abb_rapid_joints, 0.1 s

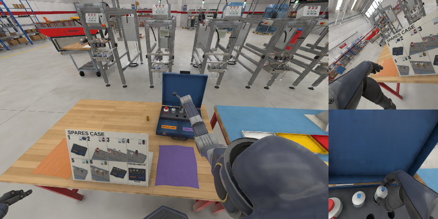R joints 35 48 -24 46 -2 -54 60, 659 -504 81, 31 12 -94, 41 -91 2, 29, tips 15 27 124, 23 71 125, 6 70 125, -10 43 56, -22 41 51. L joints 38 5 17 141 40 -105 -30, 338 324 241, 26 0 -97, -97 0 -26, 96, tips 15 12 123, 21 -106 124, 4 -106 125, -13 -107 122, -28 -104 102. Torso joints 635. Base. Head -28 42. Camera 107 -40 703, 65 -35 -67, -47 -88 0
T_ROB_R: MoveAbsJ [35.4,48.5,-23.6,45.8,-2.3,-53.8,59.6], vmax, fine, tool0;
T_ROB_R: g_MoveTo 28.6;
T_ROB_R: Set_thumb [15.1,26.8,124.0];
T_ROB_R: Set_index [23.5,70.5,125.4];
T_ROB_R: Set_middle [5.7,70.3,125.1];
T_ROB_R: Set_ring [-9.8,42.9,55.9];
T_ROB_R: Set_little [-21.7,41.4,50.7];
T_ROB_L: MoveAbsJ [38.0,4.7,16.7,140.5,40.3,-104.7,-29.8], vmax, fine, tool0;
T_ROB_L: g_MoveTo 96.0;
T_ROB_L: Set_thumb [15.1,12.0,123.1];
T_ROB_L: Set_index [21.1,-105.7,124.2];
T_ROB_L: Set_middle [4.0,-106.2,125.3];
T_ROB_L: Set_ring [-12.5,-106.9,121.5];
T_ROB_L: Set_little [-28.1,-104.4,102.2];
Set_torso [635.4];
Set_base [0.0,0.0,0.0];
Set_head [-28.1,42.0];

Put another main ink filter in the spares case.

T_ROB_R: MoveAbsJ [35.3,48.5,-23.6,45.3,-2.4,-53.4,59.7], vmax, fine, tool0;
T_ROB_R: g_MoveTo 14.2;
T_ROB_R: Set_thumb [17.0,46.5,118.0];
T_ROB_R: Set_index [22.3,60.5,123.2];
T_ROB_R: Set_middle [6.4,61.3,122.2];
T_ROB_R: Set_ring [-9.9,42.6,55.9];
T_ROB_R: Set_little [-21.2,41.1,50.8];
T_ROB_L: MoveAbsJ [38.0,4.7,16.6,140.5,40.3,-104.7,-29.7], vmax, fine, tool0;
Set_base [-0.3,0.0,0.0];
